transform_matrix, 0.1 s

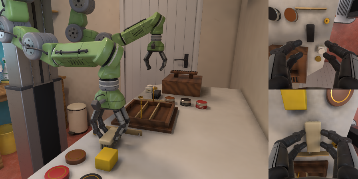R 489 -258 38, 0 0 -100, -100 -6 0, 36, tips 19 -26 146, 18 26 146, -18 26 146, -18 -26 146. L 479 300 174, 0 0 -100, -100 -6 0, 55, tips 18 36 147, 18 -36 146, -18 -36 146, -18 35 147. Base. Camera 763 -740 333, -36 90 -26, 93 37 0
right matrix: 0.056 -0.998 -0.002 0.489 -0.998 -0.056 -0.001 -0.258 0.001 0.002 -1.000 0.038; gripper: 0.036; thumb: 0.019 -0.026 0.146; index: 0.018 0.026 0.146; middle: -0.018 0.026 0.146; ring: -0.018 -0.026 0.146
left matrix: 0.058 -0.998 -0.001 0.479 -0.998 -0.058 0.001 0.300 -0.001 0.001 -1.000 0.174; gripper: 0.055; thumb: 0.018 0.036 0.147; index: 0.018 -0.036 0.146; middle: -0.018 -0.036 0.146; ring: -0.018 0.035 0.147
base: 0.000 0.000 0.000

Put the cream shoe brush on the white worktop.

right matrix: 0.056 -0.998 -0.001 0.489 -0.998 -0.056 0.000 -0.258 0.000 0.001 -1.000 0.036; gripper: 0.021; thumb: 0.019 -0.019 0.145; index: 0.018 0.015 0.144; middle: -0.018 0.015 0.144; ring: -0.018 -0.016 0.144
left matrix: 0.058 -0.998 0.000 0.479 -0.998 -0.058 0.001 0.300 -0.001 0.000 -1.000 0.174; gripper: 0.056; middle: -0.018 -0.035 0.146; ring: -0.018 0.036 0.147
